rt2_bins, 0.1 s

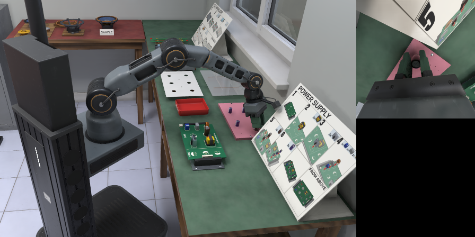R 521 -432 58, 3 -34 -94, -99 -11 0, 20. Base. Camera -571 -924 790, 64 55 -53, 67 -74 5

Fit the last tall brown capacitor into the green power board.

0 123 131 140 128 128 137 254 128 128 128
